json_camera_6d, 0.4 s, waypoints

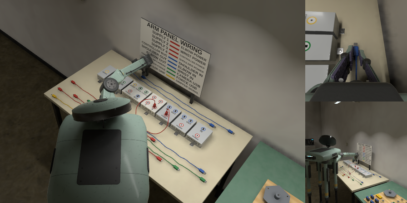R -163 -230 2267, -51 16 84, 65 -58 50, 15. Base. Camera 1586, 6 -67 -74
{"arm": {"position": [-0.163, -0.230, 2.267], "rotation": [-0.567, -0.802, -0.190, 0.647, -0.576, 0.500], "gripper": 0.015}, "base": [0.000, 0.000, 0.000]}

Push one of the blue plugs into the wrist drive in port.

{"arm": {"position": [-0.089, -0.242, 2.140], "rotation": [-0.650, -0.758, -0.043, 0.643, -0.580, 0.500], "gripper": 0.000}, "base": [0.000, 0.000, 0.000]}
